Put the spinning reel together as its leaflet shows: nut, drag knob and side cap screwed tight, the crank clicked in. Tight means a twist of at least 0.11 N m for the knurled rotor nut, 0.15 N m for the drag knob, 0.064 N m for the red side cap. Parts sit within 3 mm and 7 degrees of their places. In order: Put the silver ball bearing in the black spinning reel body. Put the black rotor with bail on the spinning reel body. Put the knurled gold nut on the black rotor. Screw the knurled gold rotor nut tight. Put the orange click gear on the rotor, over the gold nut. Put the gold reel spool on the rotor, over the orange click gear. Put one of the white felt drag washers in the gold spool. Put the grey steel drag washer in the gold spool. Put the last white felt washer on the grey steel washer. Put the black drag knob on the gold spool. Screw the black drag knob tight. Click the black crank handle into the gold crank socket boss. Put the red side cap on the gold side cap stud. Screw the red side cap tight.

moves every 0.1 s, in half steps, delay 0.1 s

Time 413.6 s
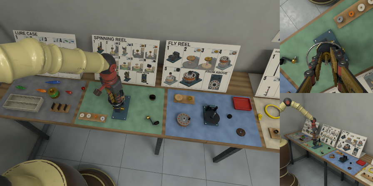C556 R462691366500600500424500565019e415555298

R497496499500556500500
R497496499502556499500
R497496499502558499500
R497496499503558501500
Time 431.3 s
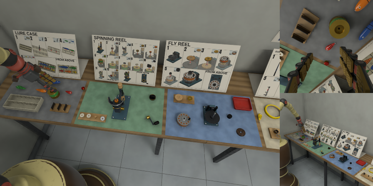C556 R361700396525596509450505587065e365561314

R467526515490492535500
R484520509494494521500
R495514504497498511500
R501506502
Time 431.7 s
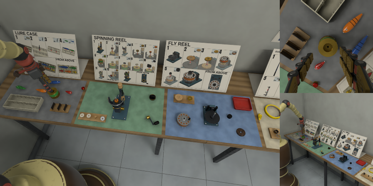C556 R353706399502600500444501583065e368565322

hold
hold
hold
hold
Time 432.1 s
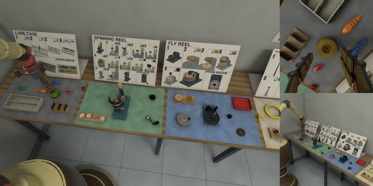C556 R353707400500600500444500583065e368566323

hold
R504498499
R506498498
hold
hold
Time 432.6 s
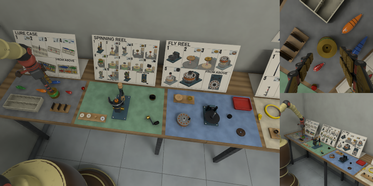C556 R353707400500600500445500583065e368566323

hold
R499506498500500500510
R495518497
R492532496
R493540498
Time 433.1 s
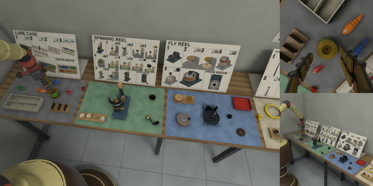C556 R352710400500600500445500583065e368567324

R497534499
R501520497
hold
R503500497
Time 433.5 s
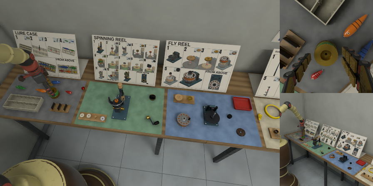C556 R352717400500600500444501583075e367571327

hold
R502498499502500499470
hold
R501496497
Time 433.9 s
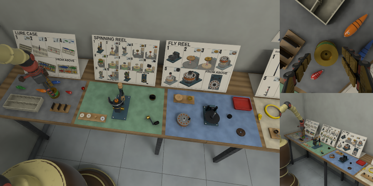C556 R352717400500600500445500583075e367571327

hold
hold
hold
hold
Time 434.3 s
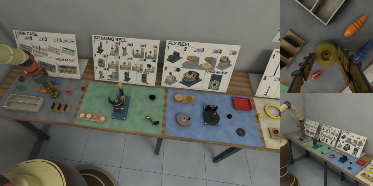C556 R352717400501600500445500583055e367571327

hold
hold
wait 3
R501488497
R503476497
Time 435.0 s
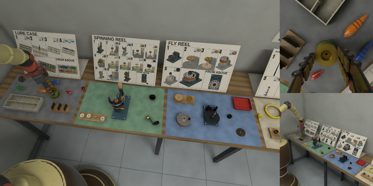C556 R352717400500600500445500583055e367571327

R511454494504506492500
R522436489510514484500
R534416483518522477500
R546406475524528471500
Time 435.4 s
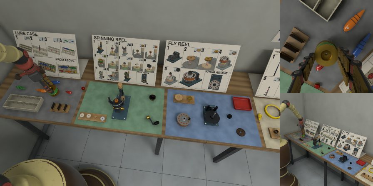C556 R355707398508600505450500587055e367566321

R562408470530534469500
R571420467534536470500
R583440463539536477500
R593456462539536483500
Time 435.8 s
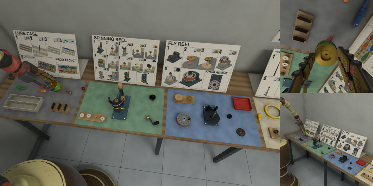C556 R367690392530593523471486595055e367555304

R605466460534534489500
R614466461529532493500
R621468465522532497500
R626466468515534500500e534490468
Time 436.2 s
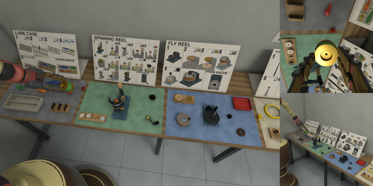C556 R389683384543584535492465593054e374551288

R629466469509538501500e530488482
R629466469508546504500
R626466466509558510500
R622464463511570513500
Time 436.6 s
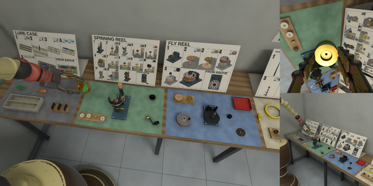C556 R416677378549583527521459589054e381548282

R617466460513582521500
R609468459515590527500
R600470457514594531500
R591472456514592536500
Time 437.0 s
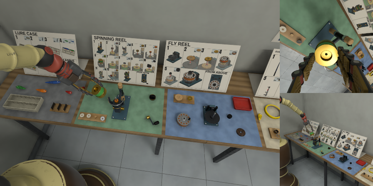C556 R439671371544590506573461556055e388547282

R583476457513582540500
R574480457513570542500
R561486461510552539500
R547490470508536531500
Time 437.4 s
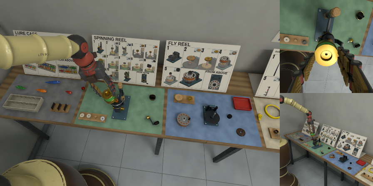C556 R456667362515599497599485504054e398546284

R529492480505520522500
R517496486504510511500
R506496492501504504500
hold
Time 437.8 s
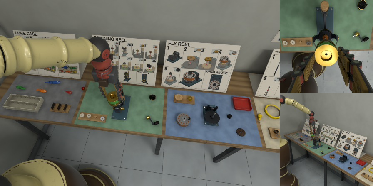C556 R462666359501600499599499490054e405547284

R499496498500500500500
hold
hold
R499496504
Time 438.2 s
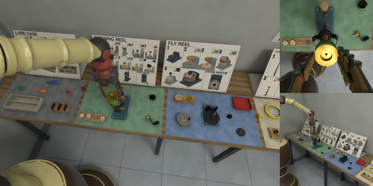C556 R462666359500600499599500490054e406547284

R500496513
R500498525
R500500532501502502500
R498516528
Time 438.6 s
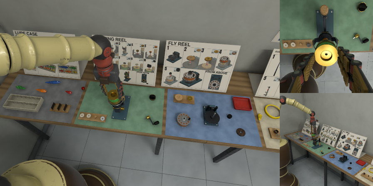C556 R462667363500600499599500489054e407548286

R499528517
R498532507
R498522501
R499510496
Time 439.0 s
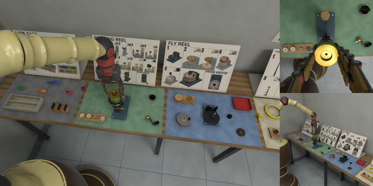C556 R463673367499600499599501489054e409551291

R499502496
hold
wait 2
R497496497
R495496497
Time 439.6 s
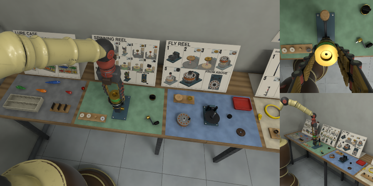C556 R463674366499600499599501489054e410552292

hold
hold
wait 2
R499498496
R499502496499498498500
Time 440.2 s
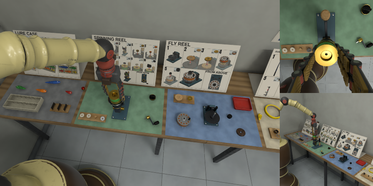C556 R462674366499600499599501489054e410552292

R499504498
R499502498
R499502498
R499504498
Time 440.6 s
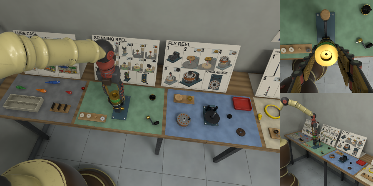C556 R462675366500600499599500490054e410552292

R499506498
R499506498
R497506499
R497506499
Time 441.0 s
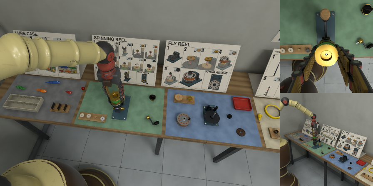C556 R462677366500600499599500490054e410553293

R499506498
R499506496
R499506496
R497506499
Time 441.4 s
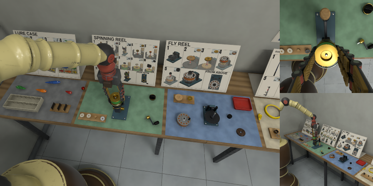C556 R462680366500600499599500490054e411553294

R497506499
R499504498
R499502496
R499502496
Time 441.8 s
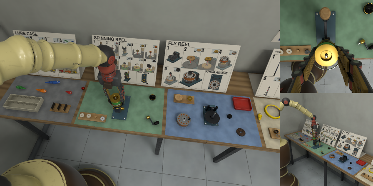C556 R462682366500600499599500490054e411554294

R499502498
R499502498
R497502499
hold
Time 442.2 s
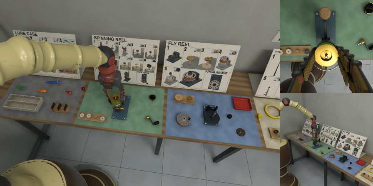C556 R462682366500600499599500490054e412554295

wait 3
R499502496500500500514
R499500496500500500513
hold
hold
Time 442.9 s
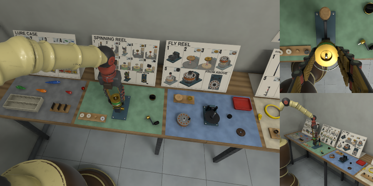C556 R462682366500600499599500489055e412554295

hold
hold
hold
hold
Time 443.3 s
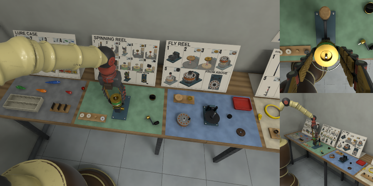C556 R462683366500600499599500489068e412554295

R497490499
R493482498499498496476
R484474497496494489500
R472474497492486482500
R455480496487470473500
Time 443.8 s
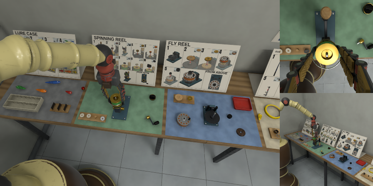C556 R461680366504600498600496491068e409553294

R437492493483454466500
R422510492481442466500
R413526490481436473500
R408546488483442487500
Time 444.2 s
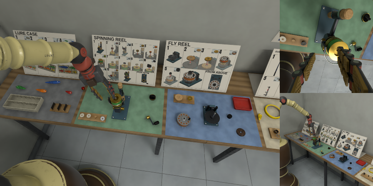C556 R449679365527596492594475523050e398550292

R406560488488456502500
R412574486492470521500
R418582487495478535500
R433582488499480542500
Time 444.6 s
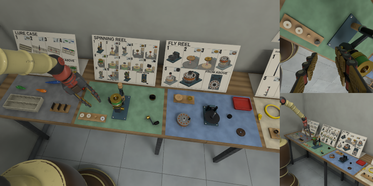C556 R430692363531595493580477555044e391552294

R444578491505478542500
R462566493509482535500
R475552493508488525500
R488534495507494515500
